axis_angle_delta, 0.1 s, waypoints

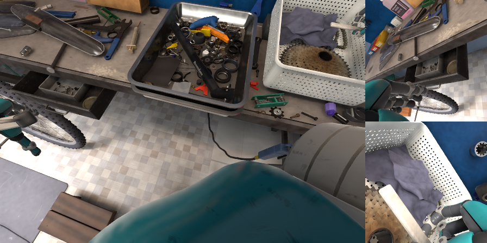R 221 -564 161, 6 -6 -100, 70 -71 9, 3, tips 14 20 72, 14 37 73, 4 30 42, -7 28 37, -14 27 33. L 313 128 152, 0 0 -100, -100 0 0, 63, tips 10 8 81, 14 -69 82, 3 -70 83, -8 -70 80, -19 -69 68. Camera 103 -33 379, 42 -23 -88, -49 -87 0

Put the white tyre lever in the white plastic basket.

right position: 0.6 -1.9 -4.7; rotation: -0.26 -0.95 0.19 0.1; gripper: 0.0; thumb: 0.0 0.9 -0.4; index: 0.1 -0.8 -0.5; ring: 0.0 0.0 0.0; little: 0.0 0.0 0.0
left position: 0.0 0.0 0.0; rotation: -0.75 -0.65 0.06 0.1
